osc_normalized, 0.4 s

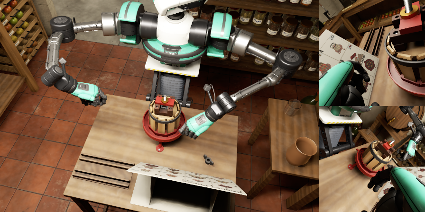R 423 -269 271, 0 0 -100, -34 94 0, 46, tips 15 16 124, 24 77 126, 7 77 125, -10 40 66, -21 39 60. L 419 155 179, -9 -7 -99, -59 81 0, 28, tips 16 -17 106, 16 -76 108, 6 -44 74, -10 -41 64, -22 -40 58. Base. Camera 1008 140 1146, -58 -12 -81, -21 98 0

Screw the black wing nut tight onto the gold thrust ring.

[0.000, 0.000, 0.000, 0.000, 0.000, 0.000, 0.05, 0.000, 0.000, 0.000, 0.000, 0.000, 0.000, 0.000, 0.000, 0.000, 0.000, 0.000, 0.000, 0.000, 0.000, 0.000, 0.184, 0.472, -0.456, 0.081, -0.087, 0.319, 0.42, 0.000, 0.000, 0.000, 0.000, 0.000, 0.000, 0.000, 0.000, 0.000, 0.000, 0.006, 0.005, 0.002, 0.001, 0.007, 0.000, 0.000, 0.000]
